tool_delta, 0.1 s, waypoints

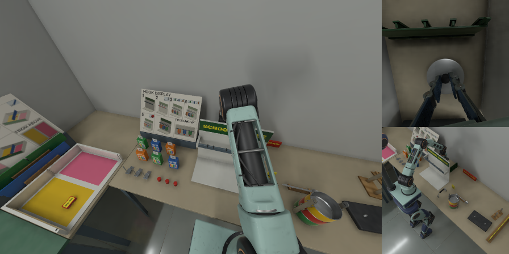R 192 709 567, 0 100 0, -4 0 -100, 23. Base. Camera 739, 0 69 73, 100 0 0

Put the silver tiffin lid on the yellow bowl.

R500500480500500501488 B500500500
